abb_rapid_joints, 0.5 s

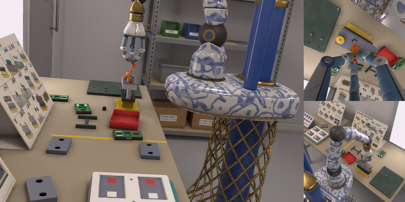R joints 36 5 19 133 -1 41 -102, 356 -92 190, 2 1 -100, 8 100 1, 9, tips 0 -11 146, 11 6 147, -12 7 146. Torso joints 576. Base. Camera 570 1261 426, -22 -93 -29, -97 20 12
MoveAbsJ [36.1,4.8,18.9,133.3,-1.1,41.4,-101.8], vmax, fine, tool0;
g_MoveTo 9.2;
Set_thumb [0.0,-11.2,145.9];
Set_index [11.0,6.1,146.7];
Set_middle [-12.2,6.6,146.4];
Set_torso [576.4];
Set_base [0.0,0.0,0.0];

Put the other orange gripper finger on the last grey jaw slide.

MoveAbsJ [36.1,7.3,18.6,132.7,-1.5,41.1,-101.7], vmax, fine, tool0;
g_MoveTo 0.0;
Set_thumb [0.0,-6.9,143.5];
Set_index [0.2,3.8,141.7];
Set_middle [-2.3,3.2,141.5];
